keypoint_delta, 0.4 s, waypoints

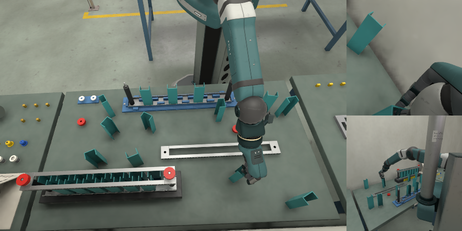R 207 658 164, -10 99 -3, 26 0 -97, 0, tips 15 38 125, 16 55 126, 6 44 75. Base. Camera 773, -4 86 50, 100 4 0

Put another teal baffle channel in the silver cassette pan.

R500481500500500501500500501t501505498i501495498m500500495 B500500500
